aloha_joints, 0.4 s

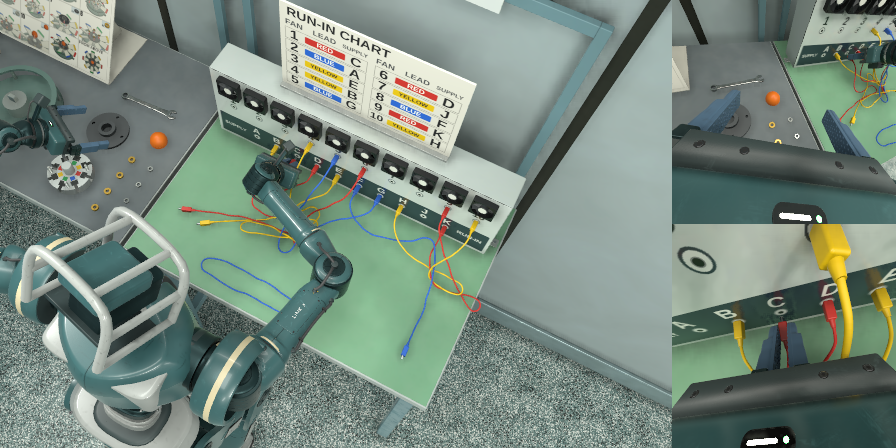R joints 79 12 -89 79 -143 71 75, 636 -9 60, 71 0 -71, 0 -100 0, 11. L joints 79 111 -75 120 -60 38 -28, 415 413 211, 75 -39 -53, -46 -89 0, 110. Torso joints 359. Base. Camera -130 -476 1593, 39 16 -90, 47 -88 4
[1.385, 1.934, -1.308, 2.098, -1.052, 0.669, -0.497, 1.00, 1.380, 0.215, -1.546, 1.373, -2.500, 1.246, 1.303, 0.10, 0.359, 0.000, 0.000, 0.000]

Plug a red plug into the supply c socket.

[1.383, 1.930, -1.308, 2.094, -1.053, 0.669, -0.496, 1.00, 1.383, 0.186, -1.539, 1.282, -2.485, 1.203, 1.257, 0.00, 0.359, 0.000, 0.000, 0.000]
